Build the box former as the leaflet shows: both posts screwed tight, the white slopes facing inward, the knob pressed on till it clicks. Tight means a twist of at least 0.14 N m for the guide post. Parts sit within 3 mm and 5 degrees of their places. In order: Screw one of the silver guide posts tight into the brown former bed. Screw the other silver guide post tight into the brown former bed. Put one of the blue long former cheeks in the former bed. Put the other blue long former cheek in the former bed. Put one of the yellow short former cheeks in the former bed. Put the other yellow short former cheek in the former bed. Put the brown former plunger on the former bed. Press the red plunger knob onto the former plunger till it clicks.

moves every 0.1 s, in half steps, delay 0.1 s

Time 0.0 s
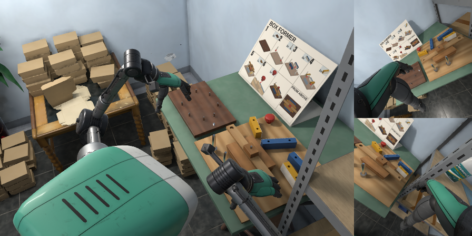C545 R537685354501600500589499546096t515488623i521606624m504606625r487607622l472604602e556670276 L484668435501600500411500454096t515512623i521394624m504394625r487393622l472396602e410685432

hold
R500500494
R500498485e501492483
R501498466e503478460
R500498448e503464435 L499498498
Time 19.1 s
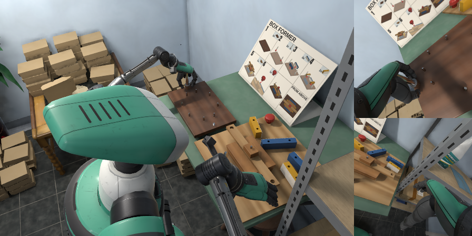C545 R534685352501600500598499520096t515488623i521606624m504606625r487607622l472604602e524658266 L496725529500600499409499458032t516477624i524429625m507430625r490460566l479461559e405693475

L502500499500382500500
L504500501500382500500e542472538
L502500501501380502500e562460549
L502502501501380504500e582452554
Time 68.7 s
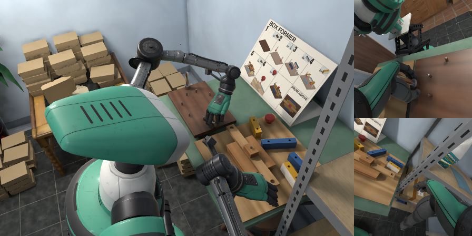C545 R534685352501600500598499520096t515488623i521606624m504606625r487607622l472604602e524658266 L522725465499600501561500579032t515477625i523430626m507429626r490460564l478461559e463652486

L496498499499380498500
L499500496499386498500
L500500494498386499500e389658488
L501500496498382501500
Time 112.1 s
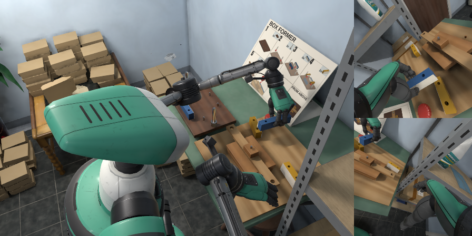C545 R534685352501600500598499520096t515488623i521606624m504606625r487607622l472604602e524658266 L580713451499600499469501595021t515471624i524435625m506435625r490457556l478458551e496684468

L446488619500422500500
L436490613500420500500
L424494606500420500500
L415498597499420498500
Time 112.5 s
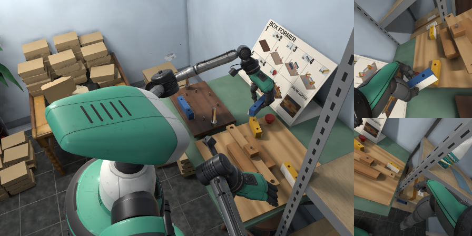C545 R534685352501600500598499520096t515488623i521606624m504606625r487607622l472604602e524659266 L570711475500600499425501566021t515471624i524435625m506435625r490457556l478458551e475685483

L404502587502420499500
L394504575500422500500
L389504562500424500500
L388506552500428500500e371398484
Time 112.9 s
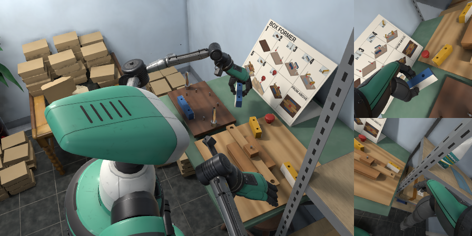C545 R534685352501600500598500520096t515488623i521606624m504606625r487607622l472604602e524659266 L549711495501600500400501510021t515471624i524435625m506435625r490457556l478458551e445676491

L395508542500436500500e395410473
L411514531500448500500
L435514520500462500500
L458520512499476502500
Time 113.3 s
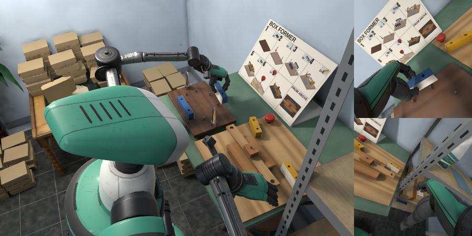C545 R534685352501600500598499520096t515488623i521606624m504606625r487607622l472604602e524658266 L531713502502600501404502472021t515471624i524435625m506435625r490457556l478458551e423658486

L479516508499488502500
L493512504
hold
hold
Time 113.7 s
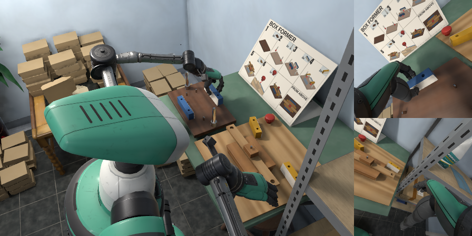C545 R534685352501600500598499520096t515488623i521606624m504606625r487607622l472604602e524658266 L525717504501600500408501461021t515471624i524435625m506435625r490457556l478458551e419654484

hold
L499500498502498499500
L499502498
L499504498
L499506498
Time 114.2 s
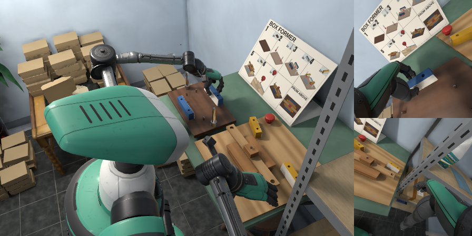C545 R534685352501600500598499520096t515488623i521606624m504606625r487607622l472604602e524658266 L525717504501600501408502460021t515471624i524435625m506435625r490457556l478458551e419654484

L499512498
L500518500
L500522500
L500524500
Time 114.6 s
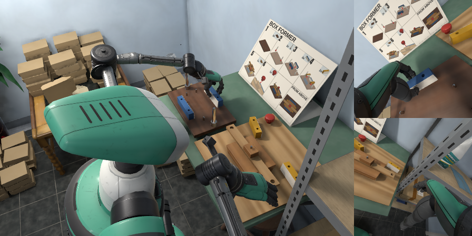C545 R534685352501600500598499520096t515488623i521606624m504606625r487607622l472604602e524658266 L525720504501600501408502460021t515471624i524435625m506435625r490457556l478458551e420654485

L499520498t503481494i498511497m500510496
L500512500
hold
L498502501
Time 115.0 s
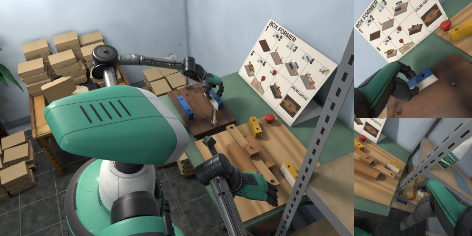C545 R534685352501600500598499520096t515488623i521606624m504606625r487607622l472604602e524658266 L526724504501600501408502461021t515471624i524435625m507435625r490457556l478458551e421655485

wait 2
Lt502486496i499508498m499507497
Lt500495499i500503499m500502499
L498500501t500501500i500499500m500499500
Lt500501500i500499500m500499500
Lt500502500i500498500m500499500
Lt500502500i500498500m500498500
Lt500505500i500495500m500495500r500501502l500501501
Lm500495500r500503503
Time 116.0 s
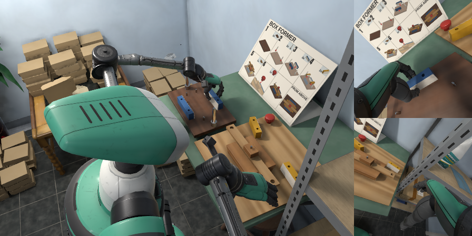C545 R534685352501600500598499520096t515488623i521606624m504606625r487607622l472604602e524658266 L525724504501600501408502460026t515473624i524433625m507433625r490457556l478458551e420655485

Lm500497500r500502506l501502505
Lr500501504l501501504
Lr500500503
Lr500500502l501501503
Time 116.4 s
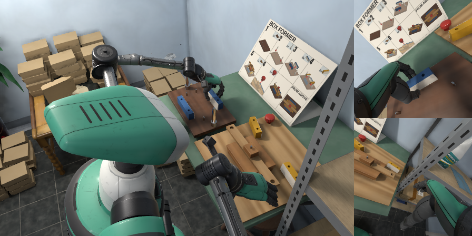C545 R534685352501600500598499520096t515488623i521606624m504606625r487607622l472604602e524658266 L525724504501600501408502460035t515478624i524428626m507428625r490460561l479460555e420655485

L500498500r500500502
L500490500r500500502l500501503
L500478500r500500502
L499464498r500500502
L501456498r500500502l500499501
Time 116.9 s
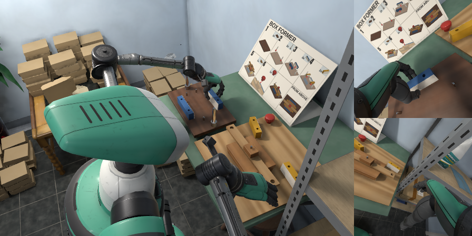C545 R534685352501600500598499520096t515488623i521606624m504606625r487607622l472604602e524658266 L525722504501600501408502460035t515478624i524428626m507428625r490460564l479462558e420654485

L499460498
L500470500
L501484502
hold
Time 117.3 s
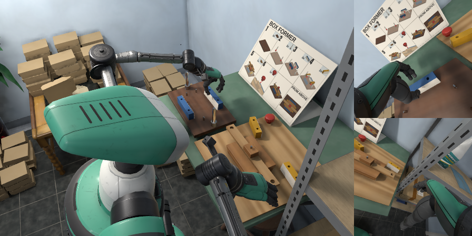C545 R534685352501600500598499520096t515488623i521606624m504606625r487607622l472604602e524658266 L525714503501600501408502460035t515478624i524428626m507428625r490460566l479461559e419653484

hold
hold
R498494501 L498494499
R498484499e502500506 L498482499e496484499
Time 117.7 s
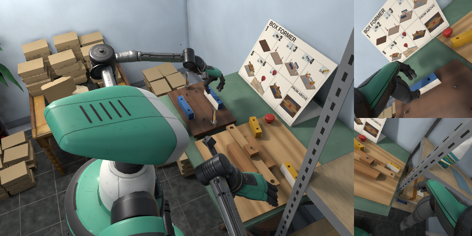C545 R534685352501600500598499520096t515488623i521606624m504606625r487607622l472604602e524658266 L526714504501600501408502460035t515478624i524428626m507428625r490460566l479461559e419653484

R498468499499500498500e500496508 L498466501501500498500e496466501
R498454499e496482507 L498452501e497452503
R496444499e492472508 L498444499e497450503
R498438499e492470508 L498438499e499452502
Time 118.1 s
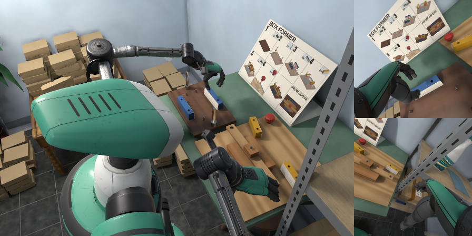C545 R534678352501600500598499520096t515488623i521606624m504606625r487607622l472604602e524657267 L525706504502600502408503460035t515478624i524428626m507428625r490460566l479461559e418648484

R500444500e491468507 L500444500e497456503
R502454501e488468503 L502454501e499460504
R501456502e488468501 L502456499e499462504
R500452500e488466501 L500452500e499460504
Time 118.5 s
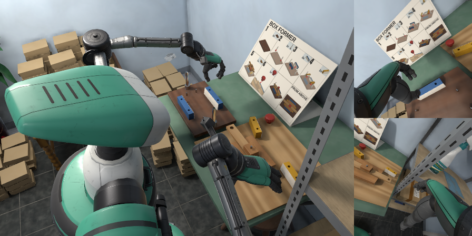C545 R534667352501600499598499520096t515488623i521606624m504606625r487607622l472604602e522650269 L525695504502600501408503461035t515478624i524428626m507428625r490460566l479461559e418639485

R500454500e488466501 L498454501e499460502
R500454500e488468503 L500454500e499462502
R502454499e491470505 L502456499e501462504
R502456499e491474505 L502458499e501462504
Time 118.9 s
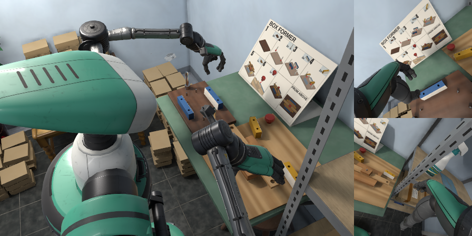C545 R534658352501600500598499520096t515488623i521606624m504606625r487607622l472604602e520643269 L525687504502600501408503460035t515478624i524428626m507428625r490460566l479461559e417631486

R502468499e488478503 L500468500e503462503
R501480502501500502500e493492504 L500480500501500502500e503472503
Re498506507 Le504486501
R502502499
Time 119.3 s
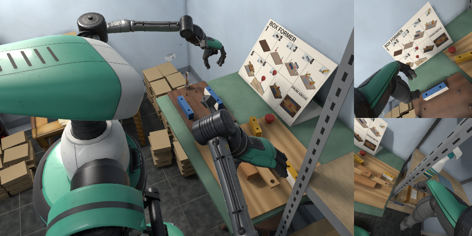C545 R534651352500600500598500520096t515488623i521606624m504606625r487607622l472604602e518639270 L525680504501600502408502460035t515478624i524428626m507428625r490460566l479461559e418623486

R502500499
hold
hold
L506502490500502500500
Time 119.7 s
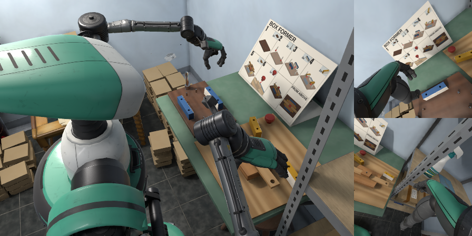C545 R534652352500600500598500520096t515488623i521606624m504606625r487607622l472604602e518640271 L526680504501600502408502460035t515478624i524428626m507428625r490460566l479461559e418623486

L515512481t500503500i500497500m499497500
L531526462498506501500
L543538446498510501500m500498500
L559550428500514500500
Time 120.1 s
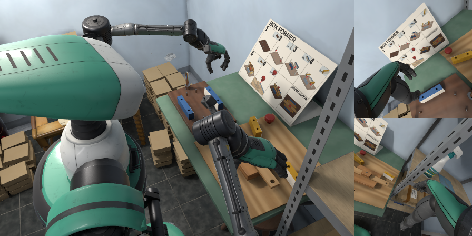C545 R534651352500600500598500520096t515488623i521606624m504606625r487607622l472604602e518640271 L530684499501600501407501463040t515480624i524426626m506425625r490460566l479461559e421627487

L568558417500514500500
L574564409498514501500
L574566407498516501500
L573566405500516500500
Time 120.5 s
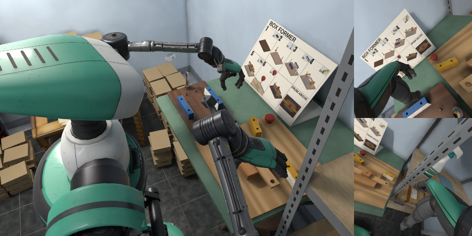C545 R534651352500600500598500520096t515488623i521606624m504606625r487607622l472604602e518640271 L543696482500600500404500473041t515481624i524425626m507425625r490460566l479461559e433643488

L572564407500516500500
L570564410500516500500
L566564415499514498500
L553560429499512498500
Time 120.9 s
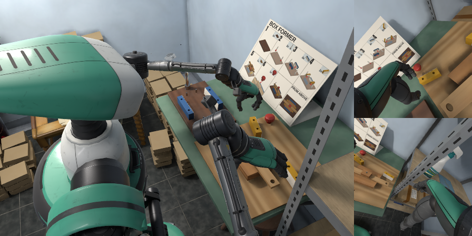C545 R534651352500600500598500520096t515488623i521606624m504606625r487607622l472604602e518640271 L557709463499600499401499484041t515481624i524425626m507425625r490460566l479461559e449660482

L539550447499508498500
L522534469
L510522485502502499500
L503510497
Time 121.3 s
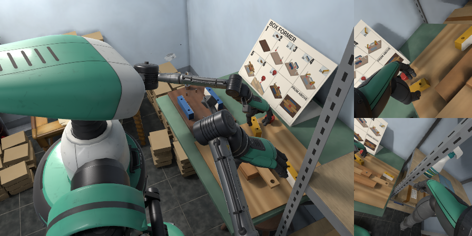C545 R534651352500600500598500520096t515488623i521606624m504606625r487607622l472604602e518640271 L565718453500600499401500488041t515481624i524425626m507425625r490460566l479461559e458668475

hold
hold
L498500501
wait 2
L500504500
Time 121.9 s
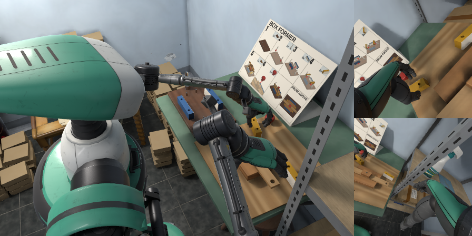C545 R534651352500600500598500520096t515488623i521606624m504606625r487607622l472604602e518640271 L565719453500600500401500489041t515481624i524425626m507425625r490460566l479461559e459669474

L500514500
L500526500
L498532501
L498528501
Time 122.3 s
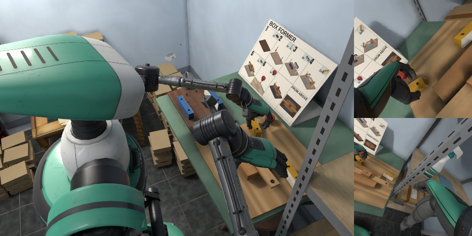C545 R534651352500600500598500520096t515488623i521606624m504606625r487607622l472604602e518640271 L565723453500600500401500489041t515481624i524425626m507425625r490460566l479461559e459669474

L498520501
hold
hold
hold
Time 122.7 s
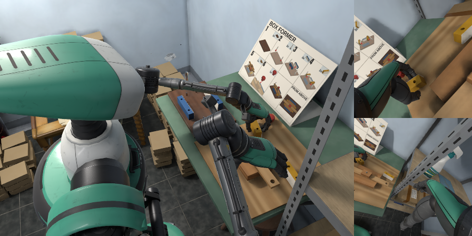C545 R534651352500600500598500520096t515488623i521606624m504606625r487607622l472604602e518640271 L565727453500600500401500489041t515481624i524425626m507425625r490460566l479461559e458671473

L500500500t500494500i500506500m500505500
Lt500489500i500512500m500511500
Lt500496500i499503500m500502500
Lt501486497i499506498m499506498r500500498l500500498
Lt502476492i498511496m499511495r500500497
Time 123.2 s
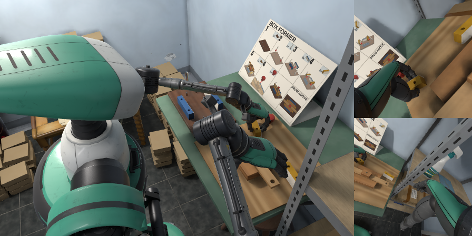C545 R534651352500600500598500520096t515488623i521606624m504606625r487607622l472604602e518640271 L565727453500600500401500489027t515474624i524432626m507432625r490460566l479461559e459671473

Lt503470489i498516495m499515494l501500497
Lt503474490m500514495r500500497
Lt503474490r500500497l501499498
Ll500500498
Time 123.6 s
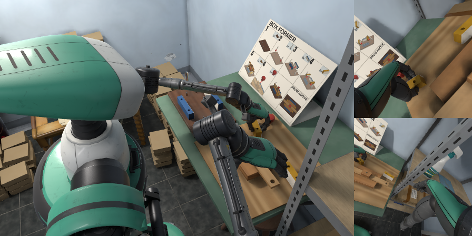C545 R534651352500600500598500520096t515488623i521606624m504606625r487607622l472604602e518640271 L565727453500600500401500489021t515469623i523434625m506434624r490460563l479461557e458671473

Lr500500497l500500498
L500494500l500500498
L500486500
L500472500i499514496r500499498l500499498
L498458501e499482513
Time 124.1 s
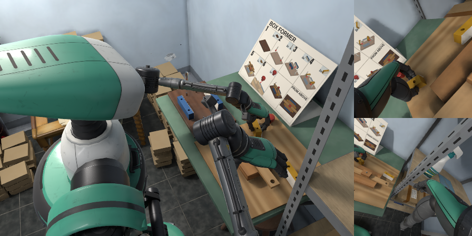C545 R534651352500600500598500520096t515488623i521606624m504606625r487607622l472604602e518640271 L565726453500600500401500489021t515469623i523434625m507434624r491460559l479460553e458671473

L498454501e500480515
L500462500t503475491m499512495r499499498l500499499
L499476498
Lt503477491i498513496r499499499l500499499
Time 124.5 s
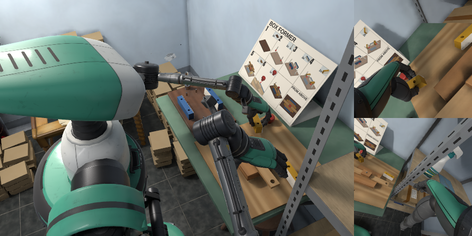C545 R534651352500600500598500520096t515488623i521606624m504606625r487607622l472604602e518640271 L564719453500600500401500489021t515469623i524434625m507434625r491459558l479459552e459668475

Lr500498499
Li498512496
Lt502477492m499511496
L500498500
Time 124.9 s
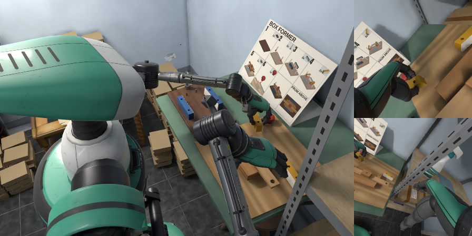C545 R534651352500600500598500520096t515488623i521606624m504606625r487607622l472604602e518640271 L564717453500600500401500489021t515469623i524434625m507434625r490457556l478458551e459667475

L494494508500504500500
L484488517500510500500
L464484535500520500500
L444480551499530498500
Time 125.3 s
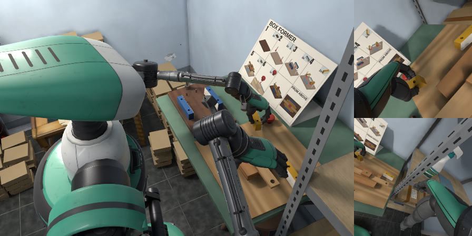C545 R534651352500600500598500520096t515488623i521606624m504606625r487607622l472604602e518640271 L563716455500600500400500492021t515469624i523434625m506434625r490457556l478458551e457666477

L424480569499540498500
L411480581498548501500
L404484589498552501500
L401486592500552500500
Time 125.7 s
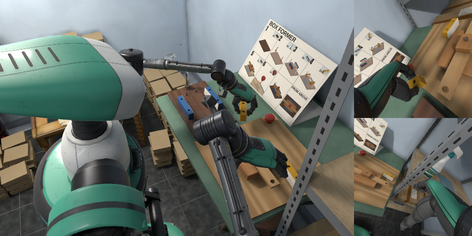C545 R534651352500600500598500520096t515488623i521606624m504606625r487607622l472604602e518640271 L550712467500600500402500517021t515469624i523434625m506434625r490457556l478458551e443656484

L399488593500552500500
L400488595498554501500
L401490592498554499500
L401490592498554499500
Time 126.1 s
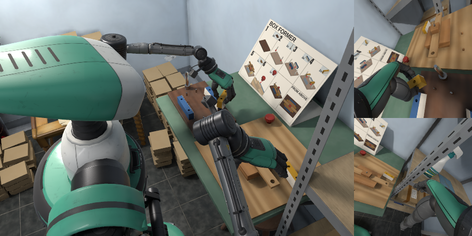C545 R534651352500600500598500520096t515488623i521606624m504606625r487607622l472604602e518640271 L532710483501600500412501547021t515469624i523434625m506434625r490457556l478458551e430643488

L399490593500554500500
L401490590498554501500
L407496584498550501500
L419508573498542501500
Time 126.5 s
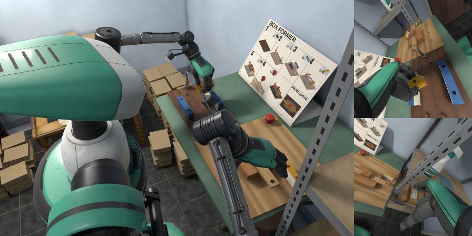C545 R534651352500600500598500520096t515488623i521606624m504606625r487607622l472604602e518640271 L511708504502600499439502579021t515469624i523434625m506434625r490457556l478458551e427638488

L438522555501532502500
L458534537501522502500
L478536519501512502500
L490534507
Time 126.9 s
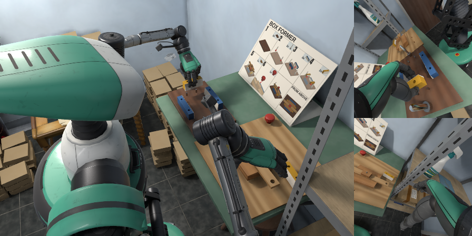C545 R534651352500600500598500520096t515488623i521606624m504606625r487607622l472604602e518640271 L498711516502600498459503591020t515469624i523434625m506434625r490457556l478458551e430644488

L498522501501502502500
L499512498
hold
hold
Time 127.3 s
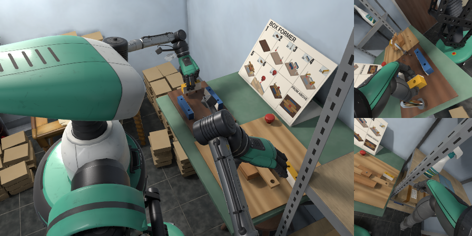C545 R534651352500600500598500520096t515488623i521606624m504606625r487607622l472604602e518640271 L497716516501600498461502592020t515469624i523434625m506434625r490457556l478458551e432647487

L500500500
hold
hold
L499502498502498499500
L499504498501498498500
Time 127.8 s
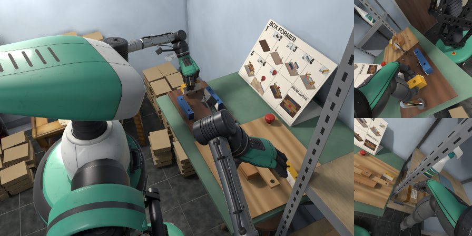C545 R534651352500600500598500520096t515488623i521606624m504606625r487607622l472604602e518640271 L497717517501600498461502592020t515469624i523434625m506434625r490457556l478458551e432648487

L499506498
L500506500
L500512500
L500518500
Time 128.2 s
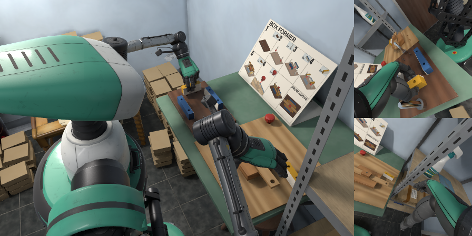C545 R534651352500600500598500520096t515488623i521606624m504606625r487607622l472604602e518640271 L497718516502600499460502592020t515469624i523434625m506434625r490457556l478458551e431647487

L500524500
L500524500
L500518500
L500512500
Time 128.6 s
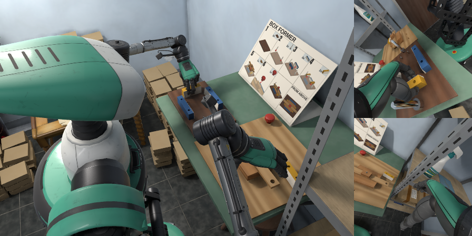C545 R534651352500600500598500520096t515488623i521606624m504606625r487607622l472604602e518640271 L497723516502600499460502592020t515469624i523434625m506434625r490457556l478458551e432650487

L500506500
hold
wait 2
Lt501488496i499506498m500506498
Lt499500500i500501500m500501500
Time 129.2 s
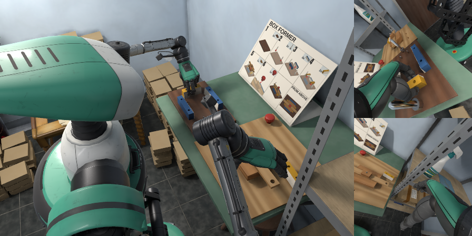C545 R534651352500600500598500520096t515488623i521606624m504606625r487607622l472604602e518640271 L497723516502600499460502592021t515470624i523434625m506434625r490457556l478458551e433651487

L498502501t500501500i500499500m500499500
Lt500501500i500498500m500498500
Lt500501500i500498500m500498500
Lt500502500i500497500m500497500
L500500500t500503500m500497500
Lm500498500
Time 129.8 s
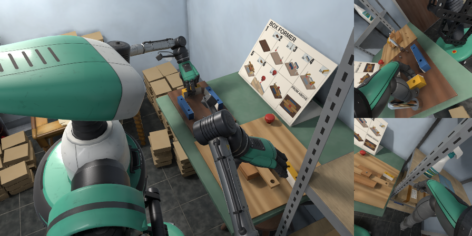C545 R534651352500600500598500520096t515488623i521606624m504606625r487607622l472604602e518640271 L497724516502600499460502592027t515472624i523431625m506431625r490457556l478458551e433651487

Lt500503500m500501500r500501502l500500503
Lm500501500r500502506l501502505
L500494500t501502500r500502504l500501503
L500486500m500499500r500502506l501502505
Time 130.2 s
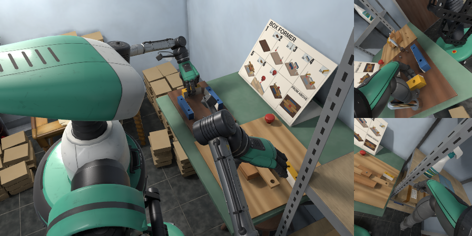C545 R534651352500600500598500520096t515488623i521606624m504606625r487607622l472604602e518640271 L497724516502600499460502592031t514476624i523430625m506430625r490458558l478459553e433651487

L500472500t500501501r500501505l500501504
L499454498l500502503
L504440493r500500502l500500502
L512432484r500500501
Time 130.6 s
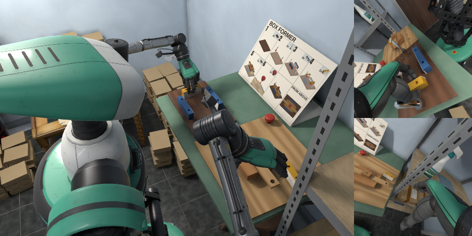C545 R534651352500600500598500520096t515488623i521606624m504606625r487607622l472604602e518640271 L497719516502600499460502592033t515477625i523430625m506429625r490460565l479461559e431648487

L528442465t500504500i500496501m500496501
L545458444
L561478423m500497500
L574492407
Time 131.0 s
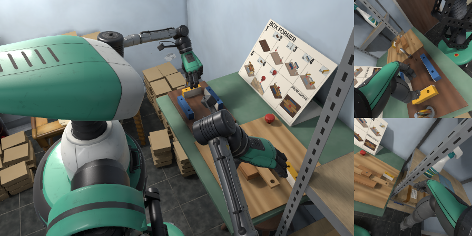C545 R534651352500600500598500520096t515488623i521606624m504606625r487607622l472604602e518640271 L502708510502600499460502592039t515480625i523427626m506426626r490460566l479461560e429642488

L580502399e522522498
L581504396
L582502394
L582506392500498500500
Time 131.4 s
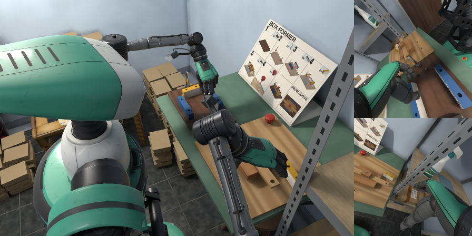C545 R534651352500600500598500520096t515488623i521606624m504606625r487607622l472604602e518640271 L517707490502600499460502592041t515481625i523426626m506425625r490460566l479461560e433646488

L582504394500492500500
L582504394499480498500
L582504394499466498500
L584506393500452500500
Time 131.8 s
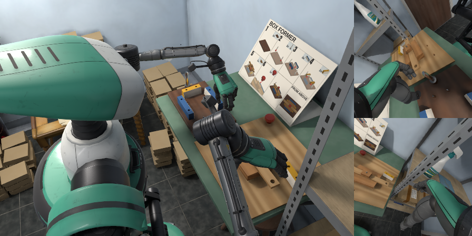C545 R534651352500600500598500520096t515488623i521606624m504606625r487607622l472604602e518640271 L531708472501600499457501590041t515481625i523426626m506425625r490460566l479461560e442655485

L584506393500440500500
L582508392500432500500
L580508392500428500500
L582506392500428500500
